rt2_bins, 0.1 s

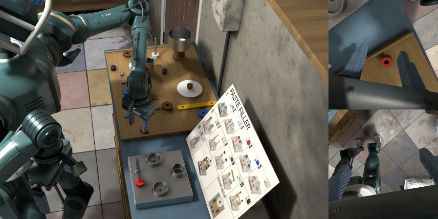R 310 -279 389, 0 0 -100, 0 -100 0, 110. L 335 206 120, -1 0 -100, -96 29 1, 48. Base. Camera 695 -754 1227, -19 68 -71, 95 30 3

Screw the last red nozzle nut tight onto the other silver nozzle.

0 128 128 128 128 128 128 0 127 140 125 128 128 159 143 128 128 128
